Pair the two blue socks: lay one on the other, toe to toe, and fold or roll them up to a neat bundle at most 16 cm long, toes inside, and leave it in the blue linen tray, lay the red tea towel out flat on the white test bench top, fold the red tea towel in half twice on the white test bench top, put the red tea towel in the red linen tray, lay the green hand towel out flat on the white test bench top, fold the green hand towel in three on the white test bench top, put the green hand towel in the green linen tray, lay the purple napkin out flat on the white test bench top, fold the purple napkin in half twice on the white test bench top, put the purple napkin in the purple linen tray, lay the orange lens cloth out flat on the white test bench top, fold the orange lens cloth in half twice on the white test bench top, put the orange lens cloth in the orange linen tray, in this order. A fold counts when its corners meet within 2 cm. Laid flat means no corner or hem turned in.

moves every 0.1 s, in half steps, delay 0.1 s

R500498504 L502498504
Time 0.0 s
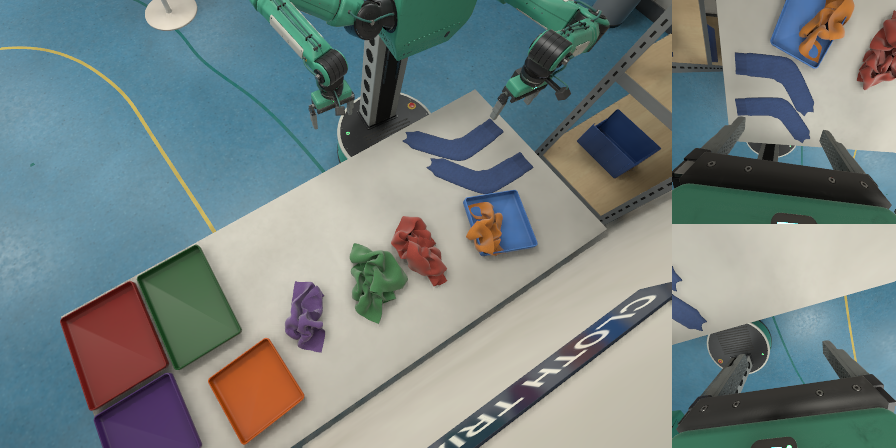C569 R491736432500600500410500455110e432660501 L623717426500600500411500455110e682701487

B500496502
B499484506
B498469511
L490498498 B497456515
B496448518
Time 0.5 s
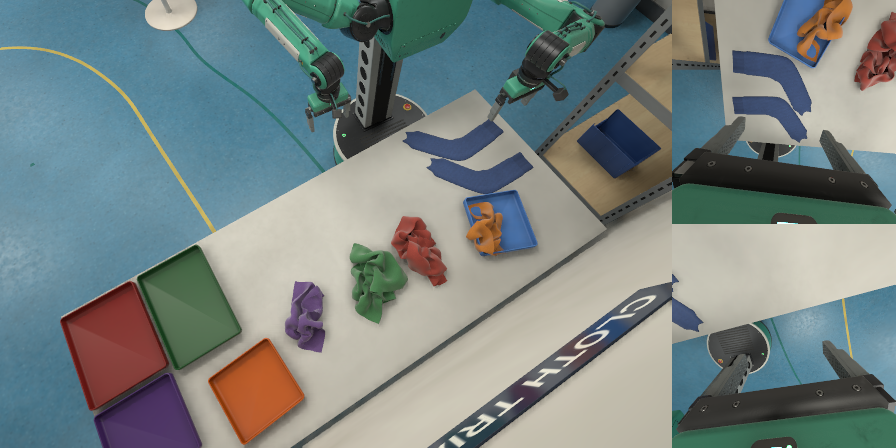C569 R487735427500600500412500453110e427660496 L620717424500600500412500453110e677701486

B496444519
R502498502 B496446519
B497454516
B498466512
B499481507
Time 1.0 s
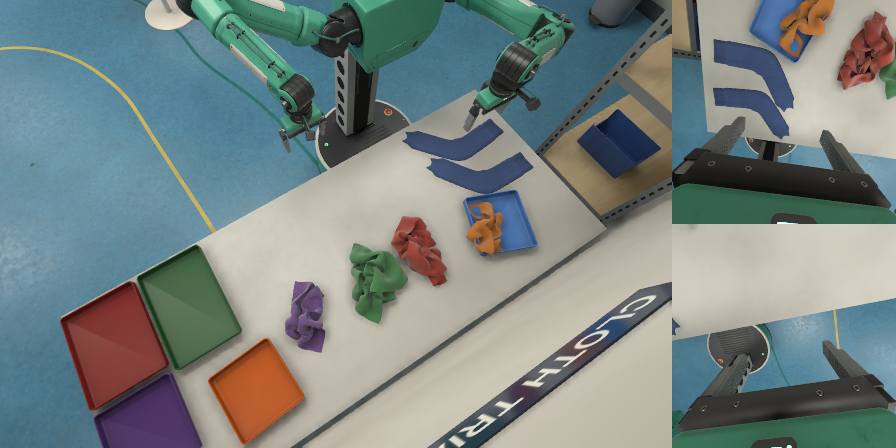C569 R469736410500600501415501447110e404660474 L600717416501600500415501447110e654701482

hold
hold
hold
hold
hold
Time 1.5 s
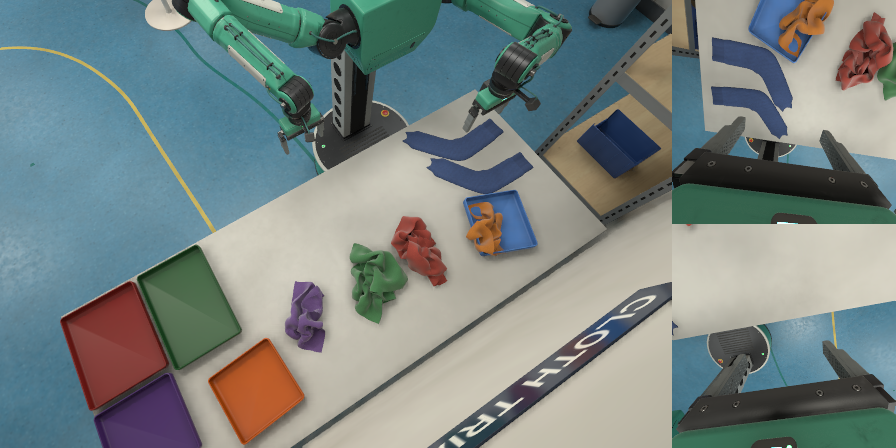C569 R469736410500600500415500447110e403660473 L601717416500600500415500447110e653701482

R516504504500504500497 L510508504500500500497e512494510
R540508510500508500492 L528518510500500500491e526486524
R566518514500514500500 L544532514e536480536
R580524514500518500494 L548540514500500500494e540480542
R586526514500518500500 L550542514e538476542
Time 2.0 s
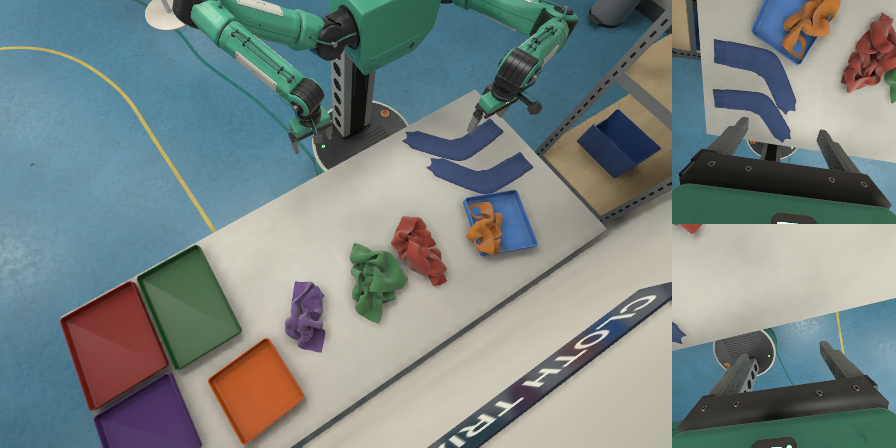C569 R478739411500600500411500454096e406660466 L607723418500600500415501447095e658699487

R586526514500520500495 L550542512500500500495e536478542
R588526512500520498500 L550544514e532498536
R588526512498520498494e582462430 L550542516500500500494e530518530
R588526512498518498500e594456436 L550544516e530528528
R588526512500518498495e598462436 L552544514498498500494e528528528
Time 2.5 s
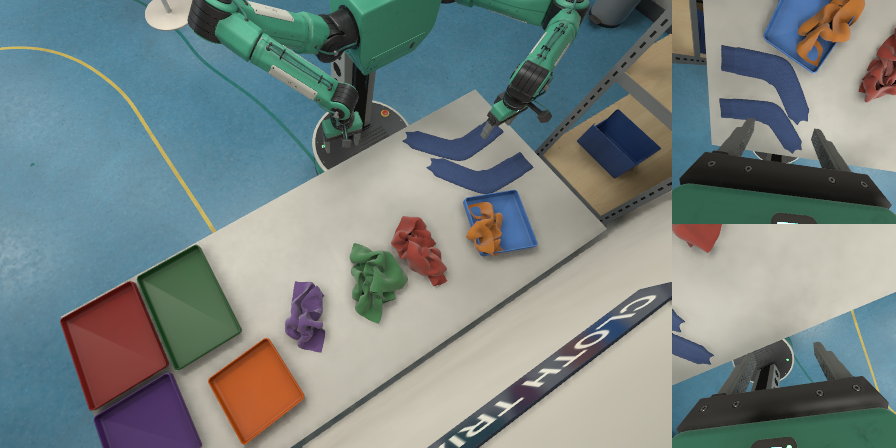C569 R501747413499600500404499471085e422652446 L620735420500600501415501447084e667697497

R588526514500520498500e584494428 L550546514e526528528
R588526514500520498494e570522418 L548544514500500500494
R586528512500520498500e566536416 L548542512
R586528512500520498495e570540420 L548542512500500500494
R586528512500520498500e572544426 L550544514
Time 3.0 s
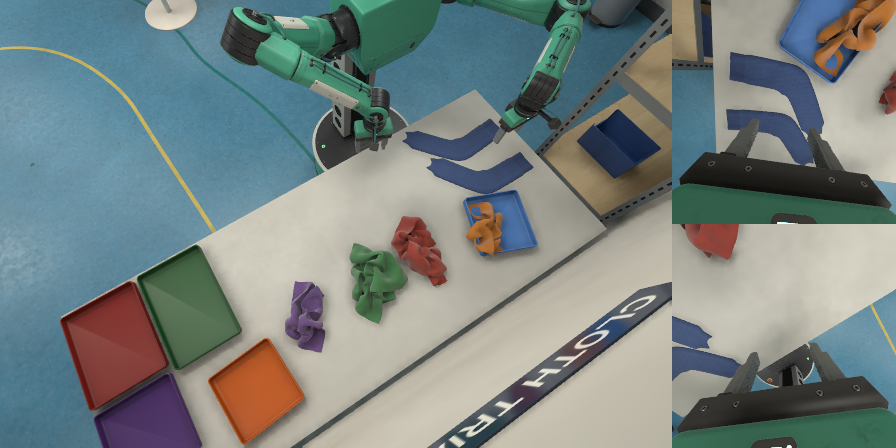C569 R525755416499600500401499488069e444651427 L633747423500600500415500447066e674703505

R586526512498518498494e574548430 L552544516500500500495
R586526512498518498500e578550436 L550544516
R588526512500520498495e590536450 L550544514500500500494
R588528512500520498500e594534456 L550544514
R588528514500520498494e596530466 L552544516500500500494
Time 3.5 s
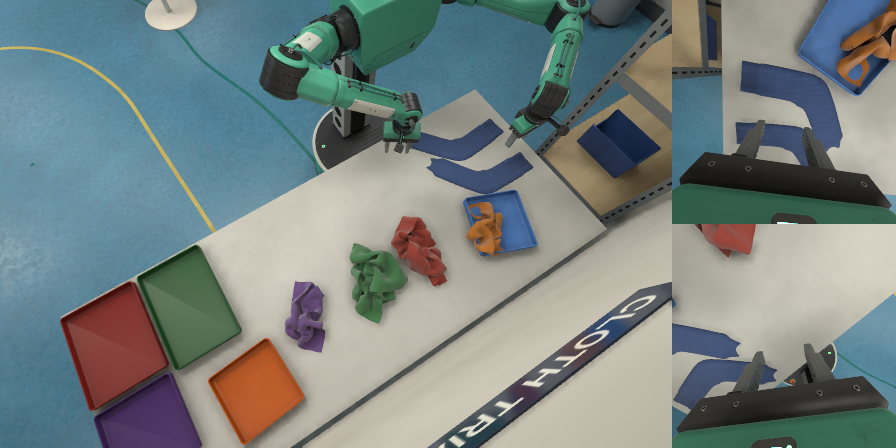C569 R548762419500600500400500506058e465662411 L647759426500600500415500447055e680710513

R588528512500520498500e586552462 L552542514
R586528510500518498495e566598450 L548544512500500500495
R562522506500514498500e540602454 L542546510
R528510502500508498500e518560476 L536546508
Re504518494 L520528508
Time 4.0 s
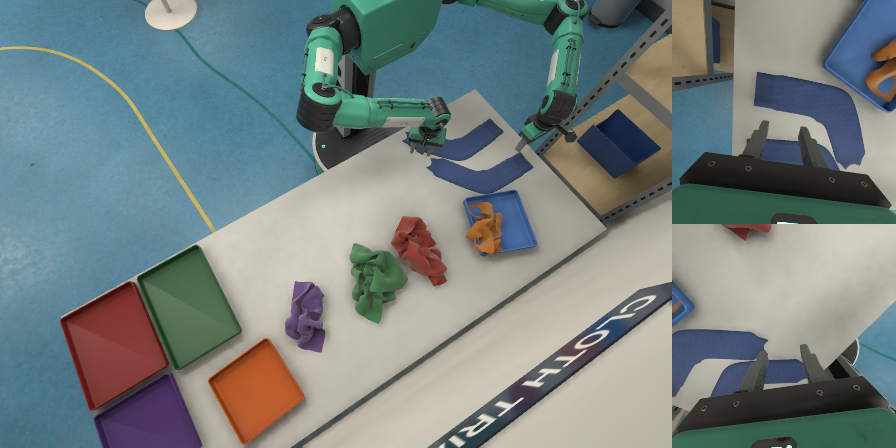C569 R568769421500600501402500522047e484679400 L660772429500600501415500447044e683716519

L506508506498500498500
hold
hold
hold
L498498500
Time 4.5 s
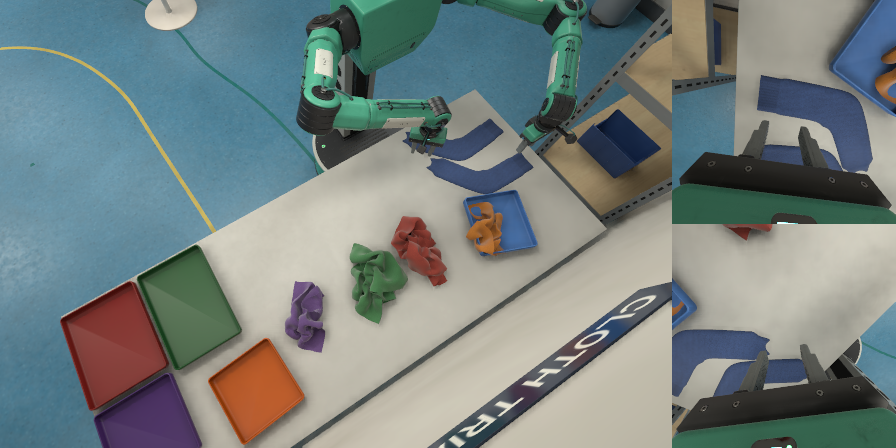C569 R568769421501600501402501522047e484681399 L662775430501600500415500447044e683717521

L496496502
R498498504
L498496502
hold
hold
hold
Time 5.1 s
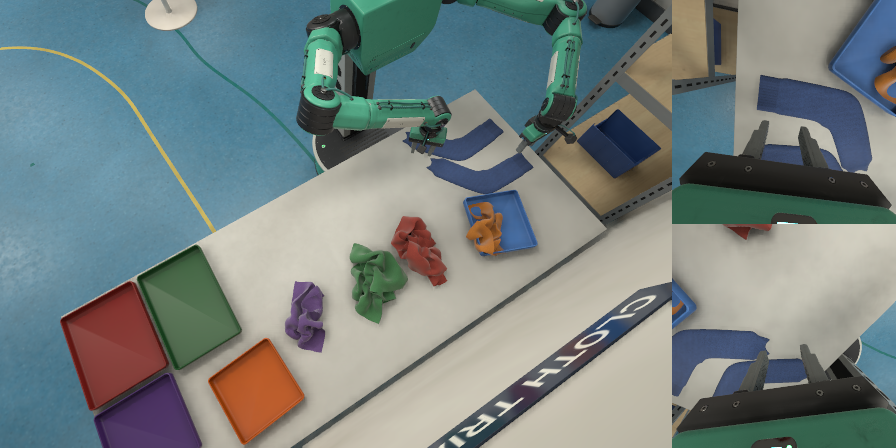C569 R568769422501600501402501522047e484681399 L662775430501600500415500447044e683717521

R496496498498500500500
R490494492496502500500
R484492482496502502500
R474488470494504502500
R466482460492506504500
R456478454490506504500e464476512
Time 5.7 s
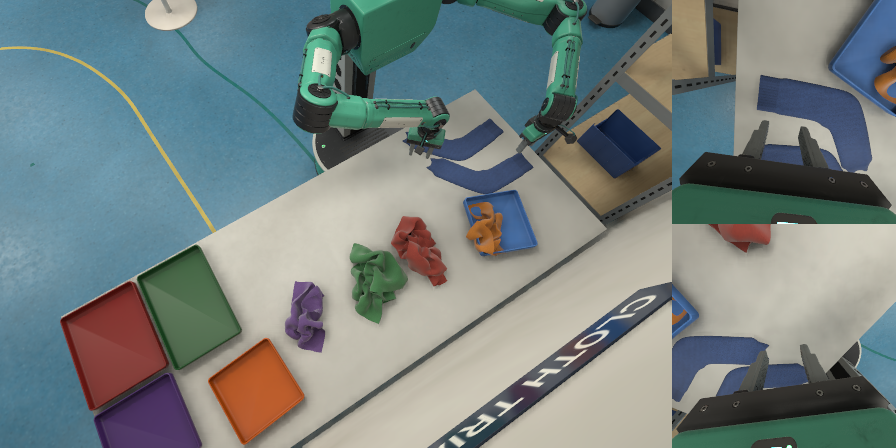C569 R564767416499600497403500524047e479678400 L662775430501600500415500447044e683717521

R448474448490508504500e458470516
R438470442488510506500e450470520
R428464438488512506500e442472522
R420462438488512506500e434474526
R412460438488514506500e430476530
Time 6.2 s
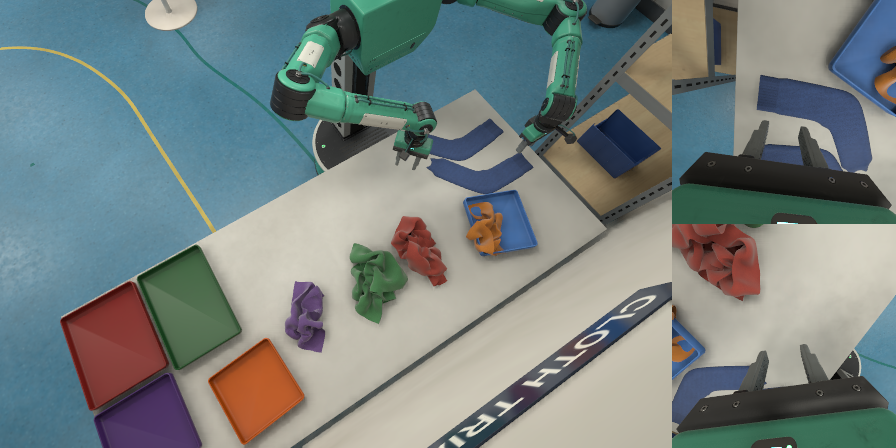C569 R550760403495599488405499532047e467672405 L662775430500600500415500447044e683717521

R404460442488514506500e426480536
R398458446490516506500e420484540
R394460454492516504500e418492542
R392464462494516504500e416498544
R392470472496516504500e418508546
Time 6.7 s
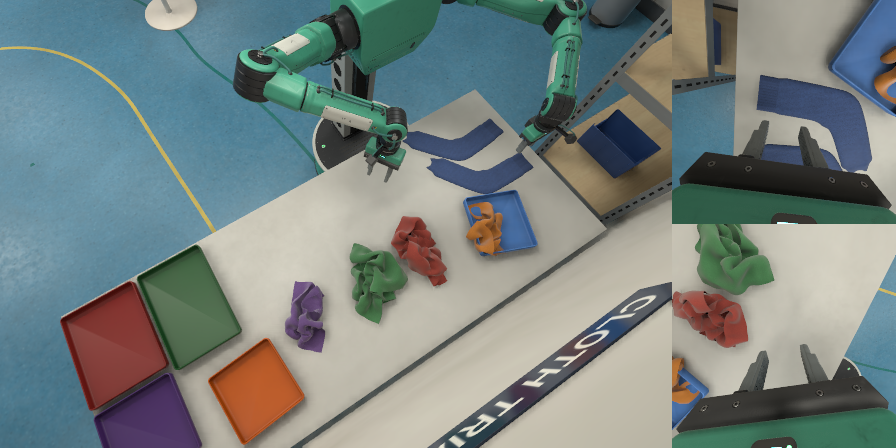C569 R525750387489597480410499544047e444667415 L662774430501600500415500447044e683717521

R394478480498516502500e418518548
R398484488500514500500e420528548
R406492496502512498500e426536544
R416504504504510496500e432546540
R428512512506506496500e438554536
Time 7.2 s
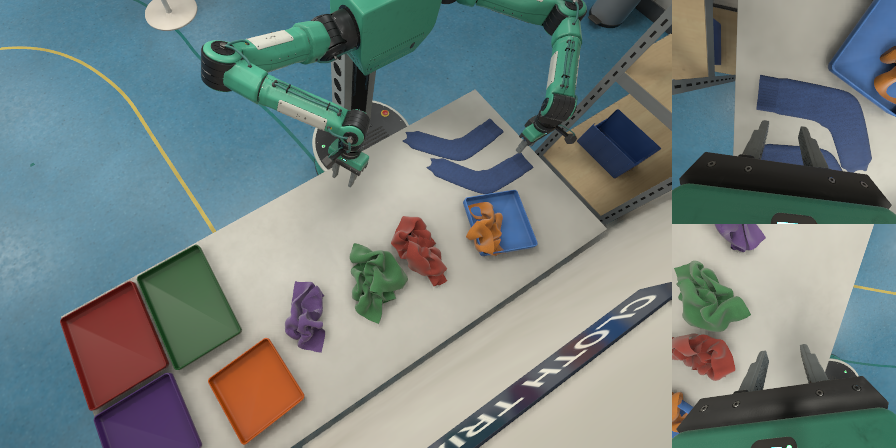C569 R495746382487598482417500556047e416677431 L661774430501600500415500447044e683717521

R442518518508504494500e448560530
R456524520510500492500e456566524
R470530522510498492500e466570518
R484532524510494492500e476570512
R496532526510492490500e484570506
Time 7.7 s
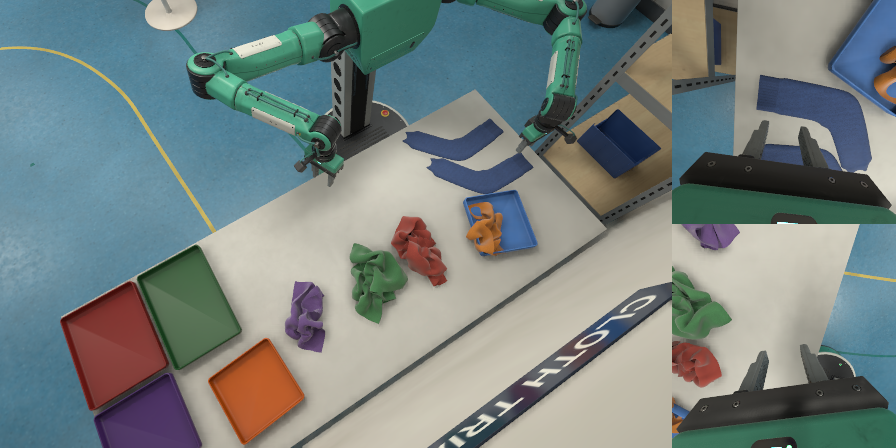C569 R483752387495599490418501557047e404698437 L661775430501600500415501447044e683718520

R508532526510490490500e490568500
R516530526510486490500e500570492 L500498502
R524530526510484492500e504576488
R532524524508484492500e510578482
R536520524506482492500e518572480
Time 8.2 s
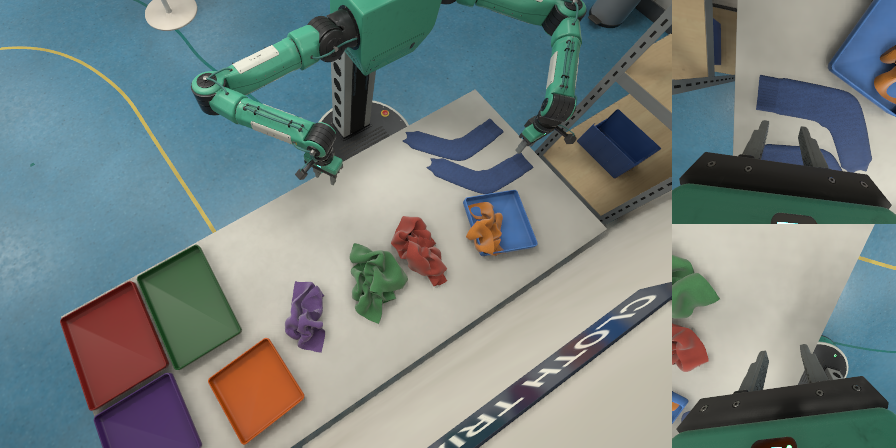C569 R488761392504600500412504547047e404715436 L661774430501600500415501447044e683717520

R538516522506482492500e522570478
R538512518504482494500e524560476
R538510516502484494500e526552476
R536504516502484496500e526544476
R532502516502486496500e526534478
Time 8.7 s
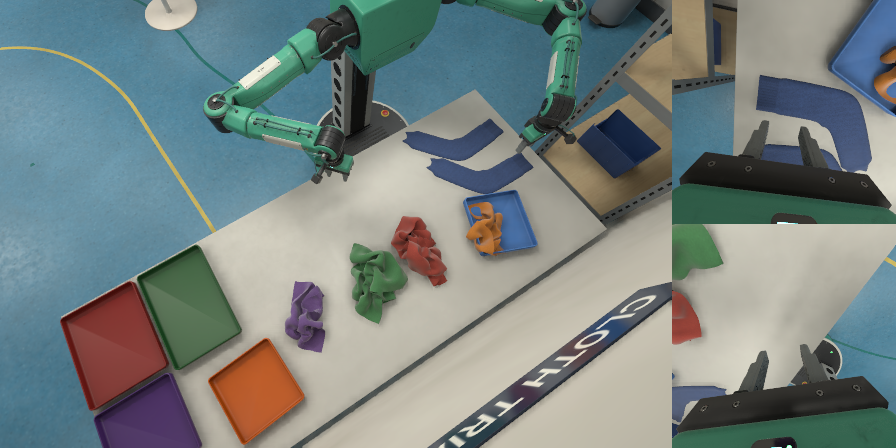C569 R497765396510599505406508534047e408727432 L661775430501600500415501447044e683717520

R528502514502488496500e522528482
R522502510502490498500e520524484
R516500508500492498500e516518488
R512498506e512512490
R506498504500498500500
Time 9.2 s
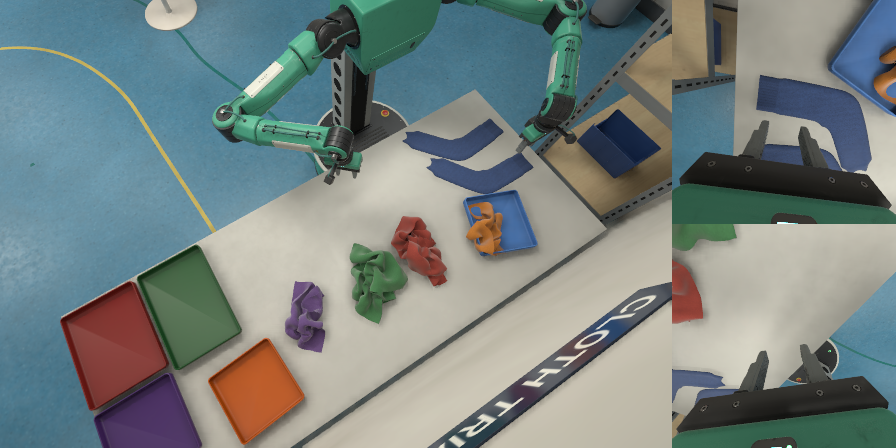C569 R504766399512599507403510523047e413733427 L661774430501600500415501447044e683717520

hold
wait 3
R500498504
hold
R500496504
hold
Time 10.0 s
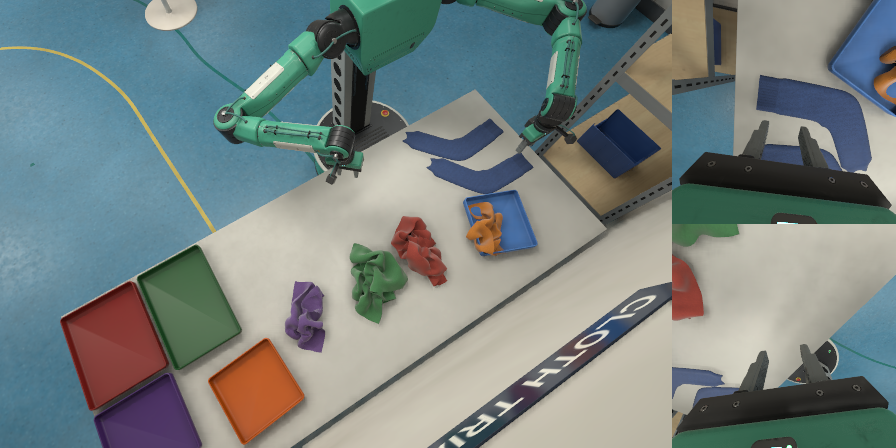C569 R504766399512599508403510523047e413733427 L661774430501600500415501447044e683717520

hold
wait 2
R506502504500500498500
R518506504502502496500
R530508506504504496500e524522484
R544512506508506494500e532522476
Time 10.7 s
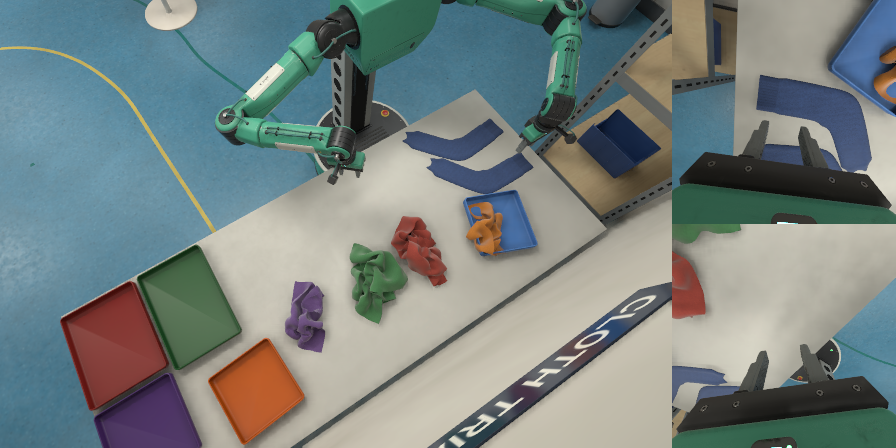C569 R508767400514599509404511524047e416735425 L661774430501600500415501447044e683717520

R558514510508506492500e540526470
R572516512510506492500e550532464
R586514518512504490500e562530458
R596512522512504492500e572526454
R606510528512504494500e582520450
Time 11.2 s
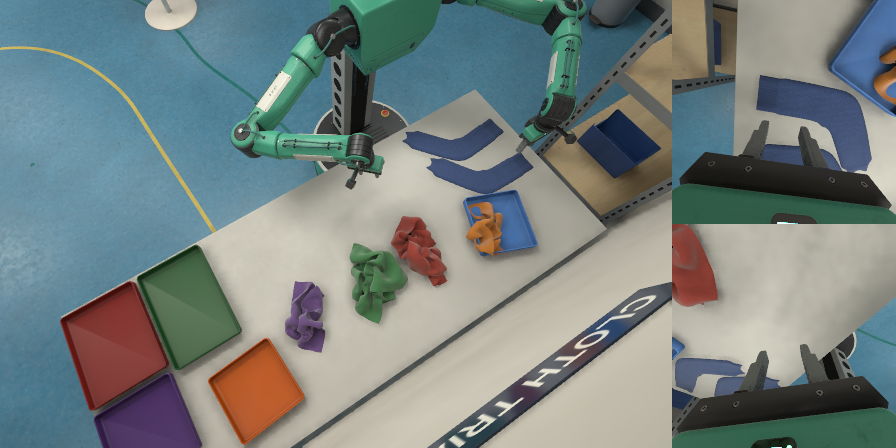C569 R525771402521596517406515530047e426741418 L661775430501600500415501447044e683717520

R614508534510504496500e592510448
R616506540510504498500e600500446
R616502544508502502500e606488448
R614500548504502504500e612474450
R606498548500502508500e614460454
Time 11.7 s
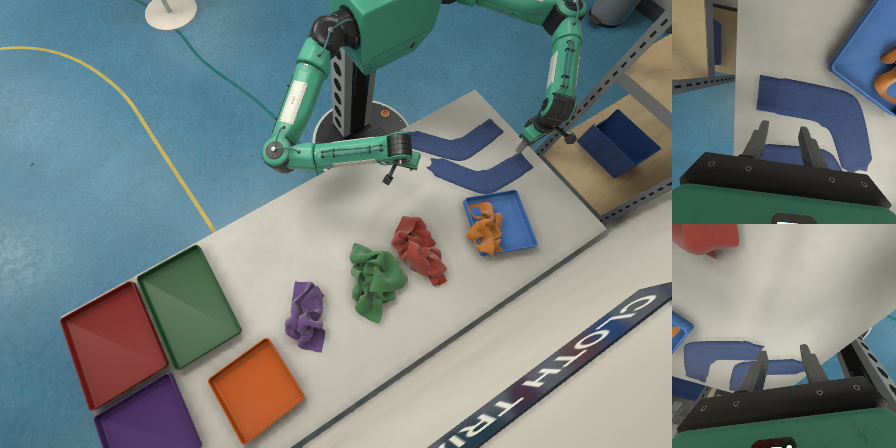C569 R559773413521594526407512534047e457740402 L661774430501600500415501447044e683717520

R596500548496502510500e614452460
R586500546492502512500e610442470
R576502540490504512500e604434478
R564502532488504512500e598428486
R550504524484506512500e586430492
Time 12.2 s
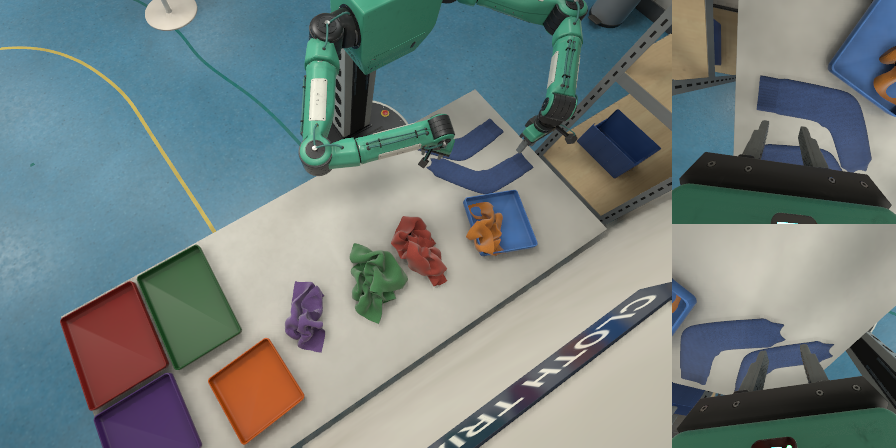C569 R580774423511597520407504536047e480728395 L662774430501600500415501447044e683717521

R542502516482506512500e578432498
R532504510484506510500e568440502
R526502504486506508500e554444506
R518500500486506506500e546452508
R512500500488504504500e534466508
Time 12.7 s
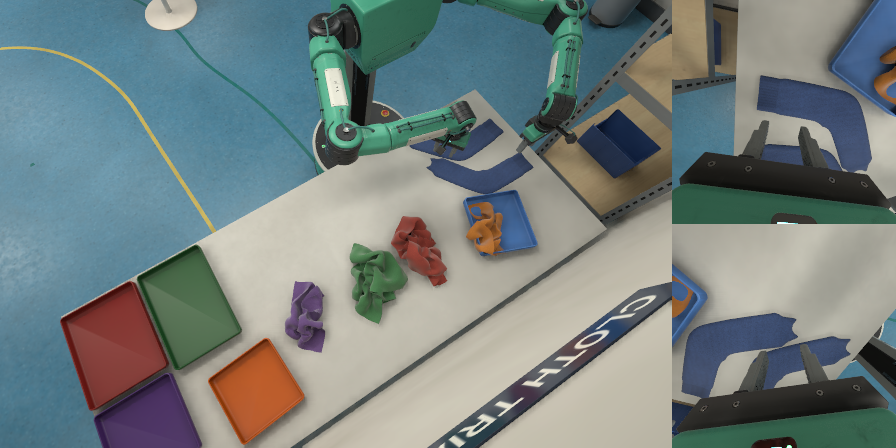C569 R590776426502600504409500541047e502708395 L662775430501600500415500447044e683717521

R506498498492502504500e522478506
R502498500496502502500e514490504
hold
hold
hold
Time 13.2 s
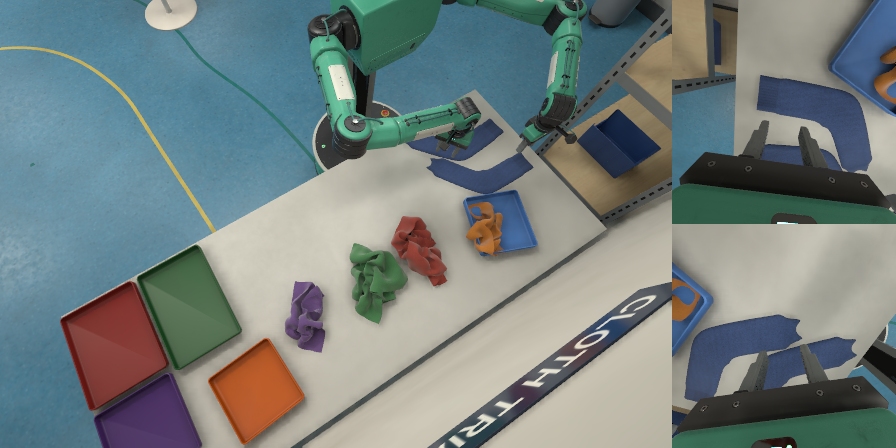C569 R591776426500600500409500542047e505704396 L662774430501600500415500447044e683718521

hold
hold
R496498500
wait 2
R498500500
hold
R498500500500500500497
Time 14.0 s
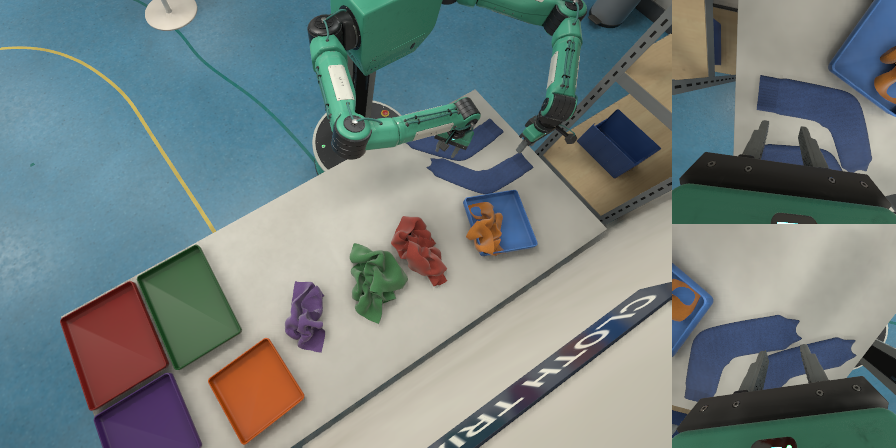C569 R591776426500600500409500542047e505705396 L662774430501600500415500447044e683718521

R500510500 L502512502
R502528500 L508528500
R506548498 L516550500
R510564498 L522568500
R510572498e520540504 L524576500e496532500
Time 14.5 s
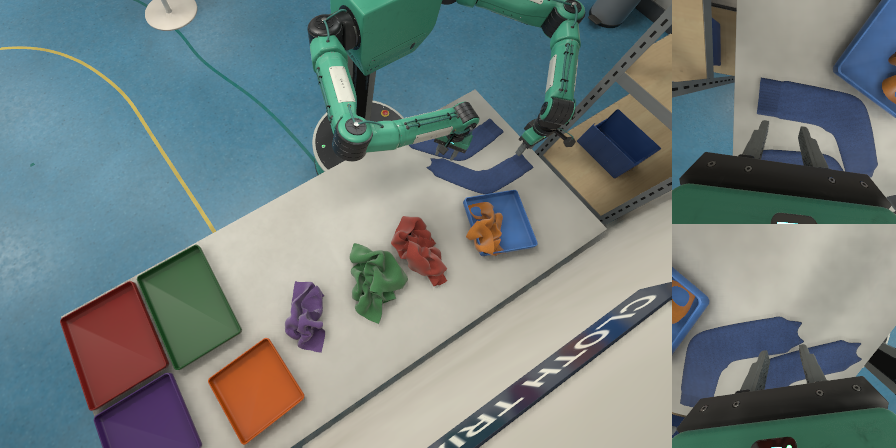C569 R592783425500600500409500542044e507710396 L664783430500600500415500447044e683723521

R510574498e520538504 L524576500e494530496
R508560498 L520564502e494528496
R506546498 L514548502e494524496
R504524500 L506526502
R500508502
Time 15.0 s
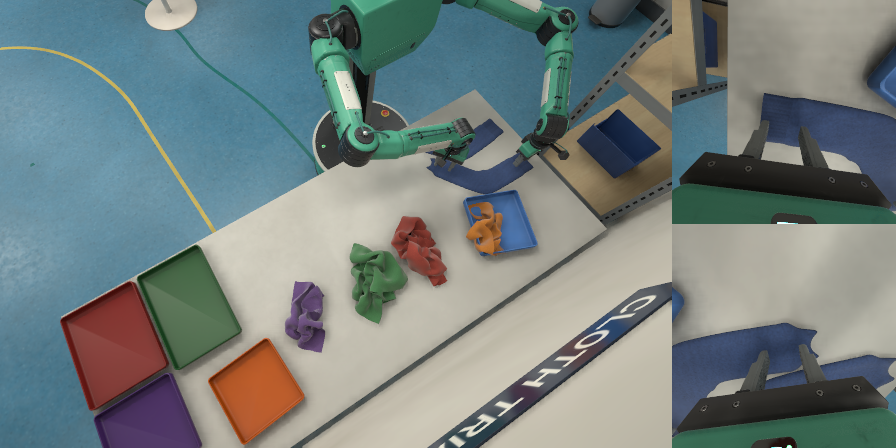C569 R595799424500600500409500542044e510717397 L670799430500600500415500447044e682728521

hold
hold
hold
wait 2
R498500500 L498502502
R498504500 L498504502
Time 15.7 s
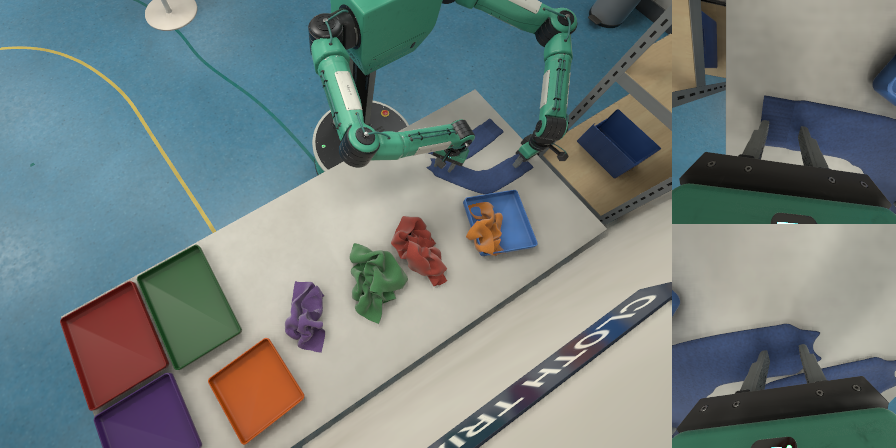C569 R595800424500600500409500542044e511718397 L670800430501600500415500447044e682729521

R498506500 L500506502
R498504502 L498504500
R498504502 L498504500
R498504502 L498504500
R498504500 L498504502
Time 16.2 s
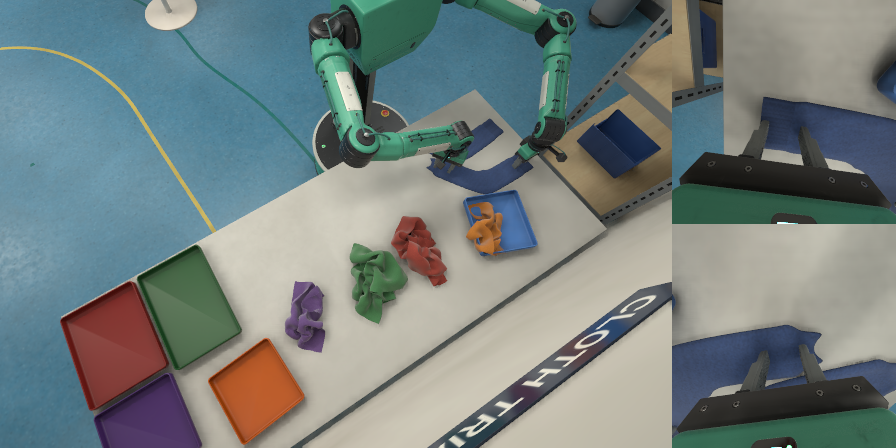C569 R595802424500600500409500542044e511719397 L670802430500600500415500447044e682730521

R498504500 L498504502
R498506500 L498506502
R498506500
hold
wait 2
R500506500500500500493 L498504500500500502493
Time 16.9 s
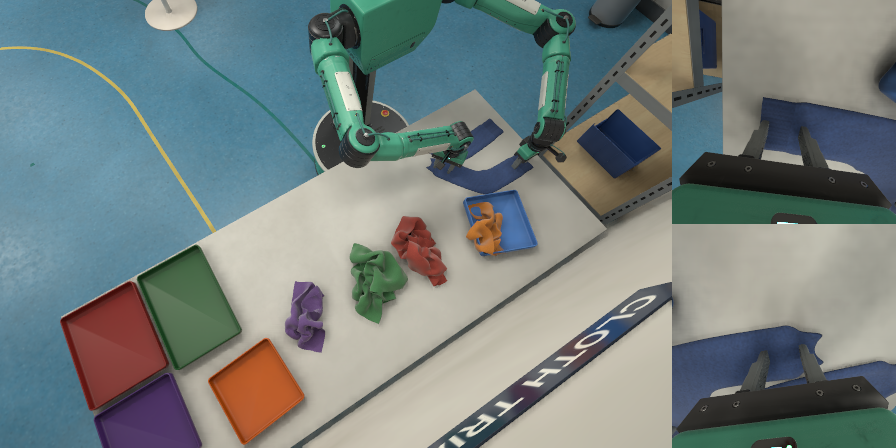C569 R595803424500600500409500542044e511719397 L670803430501600500415500447044e682730521

R502504500 L496504500
R504504498500500500490 L494506498500500500495
R504504498500500500495 L492504496
R504504498500500500492 L492504496500500500494
R504506498 L492504498
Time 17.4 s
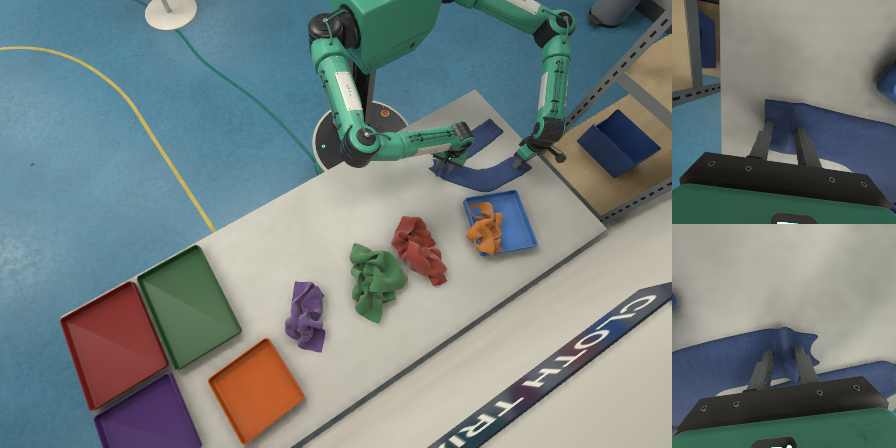C569 R596803424500600500409500542032e512720397 L669803429501600500415500447032e682730520

R504504498500500500495 L492504498500500500495
R504504498 L490506496
R504504498500500500494 L490504496500500502494
R504504498 L490504498
R504506498500500500495 L492506498500500500494
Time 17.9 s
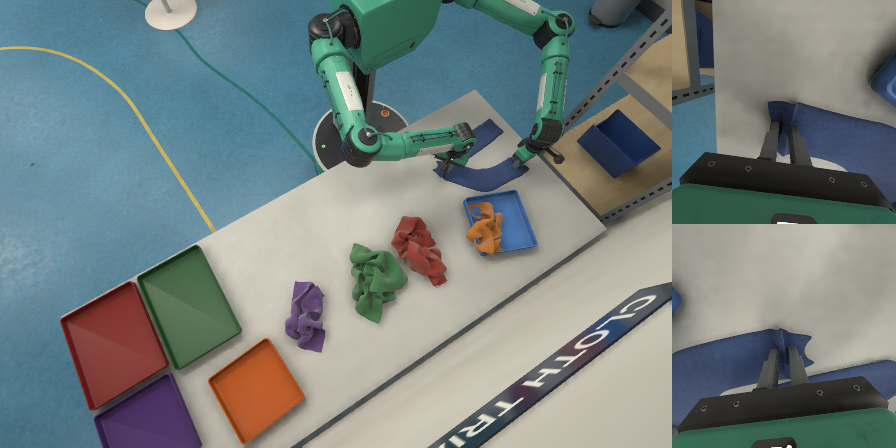C569 R598803423500600500409500542015e513720398 L668803428500600500415500447016e681730519

R504506498 L492504498
R502504498500500500497 L492504498500500500497
R504504498 L492506496
R504504498500500500495 L492504498
R502506498
